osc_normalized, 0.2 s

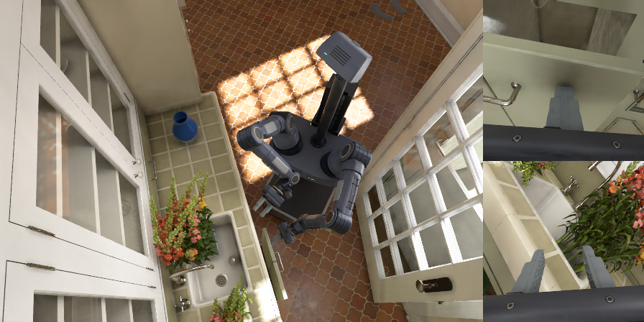R 507 -82 1037, 94 -25 -22, 0 -66 75, 46. L 535 20 701, 69 -52 -50, -60 -80 0, 0. Camera 869 99 2443, -35 -25 -90, -50 87 -4

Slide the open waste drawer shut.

[-0.055, -0.148, 0.216, 0.353, -0.122, -0.192, 0.16, 0.172, -0.174, -0.007, -0.038, -0.056, 0.004, 0.99]
